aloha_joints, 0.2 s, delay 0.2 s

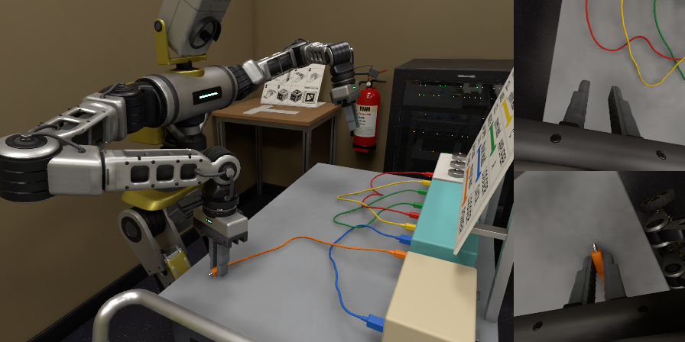R joints 81 69 -95 127 78 -86 166, 330 -276 865, -3 -9 -100, -96 29 1, 11. L joints 129 69 -118 121 93 -81 50, 415 294 1028, 29 1 -96, 1 -100 -1, 25. Torso joints 391. Base. Camera 701 -727 1292, -49 79 -37, 86 51 -3
[2.259, 1.211, -2.056, 2.107, 1.628, -1.413, 0.865, 0.23, 1.407, 1.199, -1.663, 2.217, 1.357, -1.505, 2.898, 0.10, 0.391, 0.000, 0.000, 0.000]

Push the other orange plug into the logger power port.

[2.259, 1.211, -2.056, 2.106, 1.629, -1.413, 0.865, 0.23, 1.466, 1.194, -1.608, 2.218, 1.432, -1.574, 2.831, 0.00, 0.391, 0.000, 0.000, 0.000]
